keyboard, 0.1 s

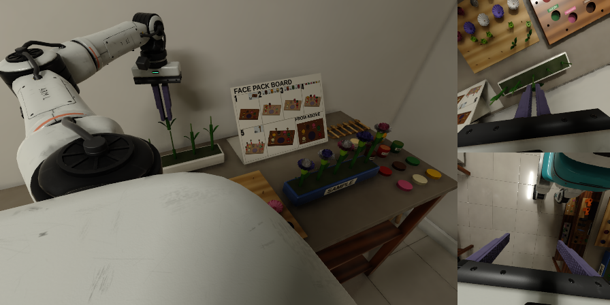R 305 228 -149, 0 100 0, -36 0 93, 128. L -205 367 644, 0 100 0, -100 0 -9, 10. Base. Head 69 39. Camera 601, 0 63 78, 100 0 0

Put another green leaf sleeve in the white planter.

L> f2 w1 x10
